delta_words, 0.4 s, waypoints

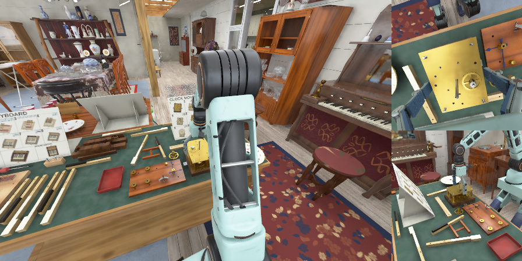R 20 516 535, 0 100 0, -95 0 -31, 137. Base. Camera 603, 0 58 81, 100 0 0

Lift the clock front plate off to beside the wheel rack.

R right 1 tipaway 0 close 21 B499500500
